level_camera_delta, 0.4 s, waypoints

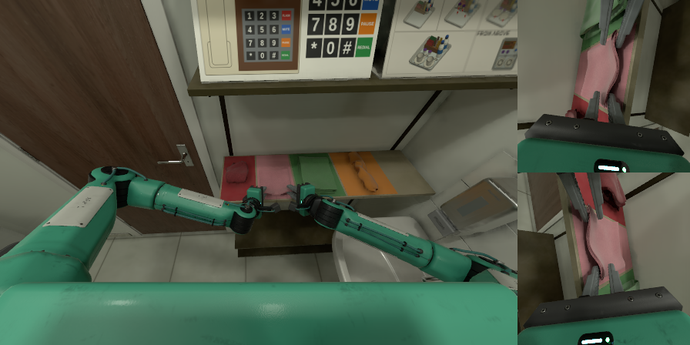R 131 598 406, -42 49 77, -3 -85 53, 18. L 20 602 399, 33 49 80, 3 85 -53, 16. Base. Head 0 50. Camera 1625, 0 77 64, 100 0 0

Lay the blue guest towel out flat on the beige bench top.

R500498502500500500502 L500494502500500500503 B500500500 E500499
